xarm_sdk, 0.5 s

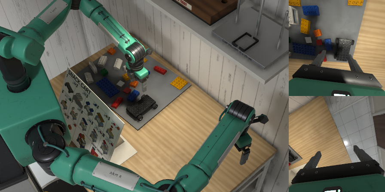R 655 -412 320, 0 0 -100, 0 -100 0, 110. L 534 168 144, 0 0 -100, 25 -97 0, 74. Base. Camera 116 -1002 1580, 22 59 -78, 90 -42 -6
right.set_servo_cartesian([655.4, -412.0, 320.3, -179.9, 0.2, 0.0])
right.set_gripper_position(850)
left.set_servo_cartesian([533.9, 167.5, 144.1, -179.8, 0.1, 14.3])
left.set_gripper_position(572)
base.move(0.0, 0.0, 0.0)

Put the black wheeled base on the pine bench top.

right.set_servo_cartesian([655.9, -414.0, 319.9, -180.1, 0.1, 0.0])
left.set_servo_cartesian([521.1, 119.7, 80.8, -180.0, 0.1, 17.1])
base.move(0.2, 0.1, 0.0)
